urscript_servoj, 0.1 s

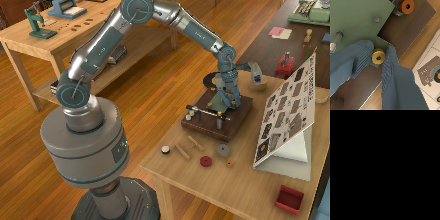R joints -21 40 93 -9 34 119, 644 213 70, 24 0 -97, 97 -2 24, 19. Torso joints 133. Base. Camera 663 -803 876, -25 73 -63, 97 24 -10
servoj([-0.3679, 0.7051, 1.6243, -0.1589, 0.5944, 2.0787])
rq_move(202)
set_torso([0.133])
set_base([0.000, 0.000, 0.0000])

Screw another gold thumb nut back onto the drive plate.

servoj([-0.3986, 0.7303, 1.5811, -0.3013, 0.6877, 2.6620])
rq_move(218)
set_base([0.000, 0.000, 0.0003])
